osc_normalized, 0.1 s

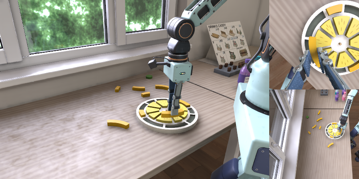R 283 -168 87, 1 -1 -100, 52 -85 1, 19. Base. Camera 192 501 466, 31 -85 -42, -94 -34 0

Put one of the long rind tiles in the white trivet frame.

[-0.021, 0.016, -0.038, -0.001, 0.002, 0.013, 0.80, 0.000, 0.000, 0.000]
